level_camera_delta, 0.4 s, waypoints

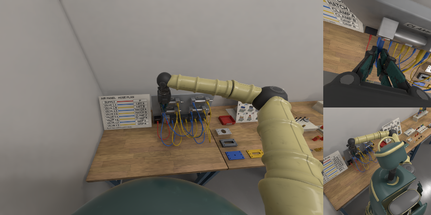R 14 522 556, -1 99 11, 100 0 8, 11. Head 6 43. Camera 805, 0 68 73, 100 0 0

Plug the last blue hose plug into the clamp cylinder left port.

R500500506500500500489 E499500
